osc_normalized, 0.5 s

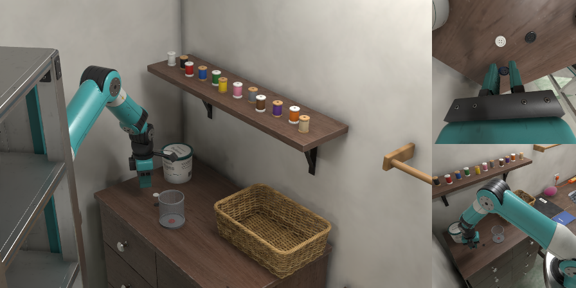R 710 -264 61, 0 0 -100, -95 -30 0, 21. Camera -990 -671 1159, 87 9 -48, 10 -100 0

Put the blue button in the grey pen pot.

[-0.506, -0.416, 0.334, 0.000, 0.000, 0.000, 0.99]
